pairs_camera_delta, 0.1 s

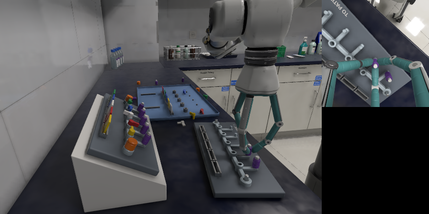R 213 100 475, 6 93 37, 28 34 -90, 8, tips 0 -11 198, 9 5 198, -8 4 198. Base. Camera 326, -2 -92 -38

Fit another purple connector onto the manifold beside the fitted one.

position x=+1 y=+3 z=+1 rotation rx=+0.2 ry=+1.6 rz=+0.5 grip=+8 thumb thumb_x=+1 thumb_y=+18 thumb_z=-7 index index_x=-24 index_y=-16 index_z=-12 middle middle_x=+22 middle_y=-14 middle_z=-11 | base forward=+0 left=+0 turn_left=+0.0
